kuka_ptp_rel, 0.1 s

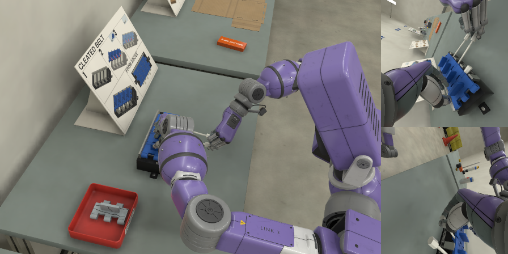R joints -40 103 67 123 -72 36 106, 486 -192 881, 55 7 -83, -12 99 0, 1, tips 15 35 124, 16 59 125, 7 44 65, -9 34 65. L joints 132 16 -95 80 83 -44 -24, 637 -93 932, 50 6 -87, -10 99 1, 23, tips 16 -28 124, 24 -65 125, 6 -66 126, -10 -40 66. Torso joints 310. Base. Camera 322 687 1818, 19 -69 -70, -94 -33 7

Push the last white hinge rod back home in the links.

R: PTP_REL {A1 -0.13, A2 0.44, A3 0.90, A4 -0.69, A5 0.54, A6 0.53, A7 -0.15}
R: GRIP(0.0)
L: PTP_REL {A1 0.42, A2 0.03, A3 0.20, A4 0.05, A5 0.23, A6 -0.30, A7 -0.05}
L: GRIP(22.4)
SET_torso({t1 -3.3})
